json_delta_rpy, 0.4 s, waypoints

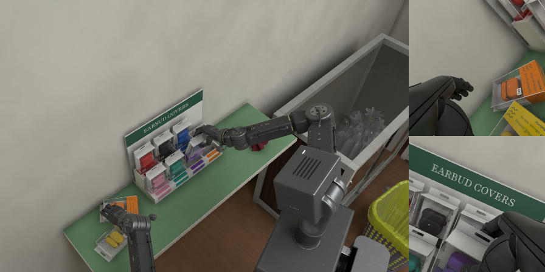R 557 -363 1042, 48 20 -86, 85 -35 39, 26, tips 13 18 105, 18 57 105, 4 57 105, -10 57 102, -23 58 92. L 649 60 967, 24 6 -97, -92 33 -21, 81, tips 13 20 98, 18 -98 99, 3 -99 100, -10 -99 97, -24 -96 80. Base. Camera 93 479 2207, 30 -57 -76, -87 -49 3

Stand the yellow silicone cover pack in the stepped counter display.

{"right": {"position": {"x": 0.1, "y": 0.0, "z": 0.2}, "grip": 0.14, "thumb": {"thumb_x": -2.0, "thumb_y": 22.0, "thumb_z": -7.0}, "index": {"index_x": -0.4, "index_y": -12.3, "index_z": -3.4}, "middle": {"middle_x": 0.2, "middle_y": -6.0, "middle_z": -2.0}, "ring": {"ring_x": -0.5, "ring_y": -2.4, "ring_z": -0.6}, "little": {"little_x": 0.4, "little_y": -1.1, "little_z": -0.1}}, "left": {"position": {"x": 6.0, "y": 5.6, "z": -27.7}, "rotation": {"roll": -1.8, "pitch": 12.9, "yaw": 10.7}, "thumb": {"thumb_x": 0.1, "thumb_y": 0.2, "thumb_z": -0.7}, "index": {"index_x": -0.4, "index_y": 0.5, "index_z": 0.2}, "ring": {"ring_x": 0.0, "ring_y": 0.1, "ring_z": 0.1}, "little": {"little_x": -0.1, "little_y": 0.0, "little_z": 0.1}}, "base": {"forward": 0.0, "left": 0.1, "turn_left": 0.0}}
